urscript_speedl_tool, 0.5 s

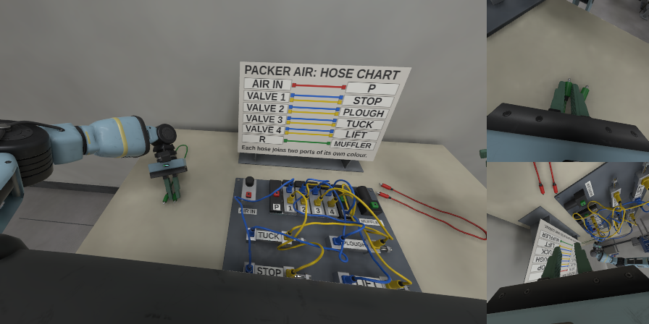R 551 270 238, -67 67 32, -43 0 -90, 25. L -238 506 276, 18 67 -72, -97 0 -25, 12. Base. Head 5 50. Camera 522, 0 76 64, 100 0 0

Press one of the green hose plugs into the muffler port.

speedl(in_tool([0.000, 0.000, 0.000, 0.00, 0.00, 0.00]), a=5) # right
rq_move(197) # right
speedl(in_tool([0.040, 0.003, -0.041, 0.00, -0.01, 0.01]), a=5) # left
rq_move(255) # left
set_base([0.000, 0.000, 0.000])
set_head([0.00, 0.00])
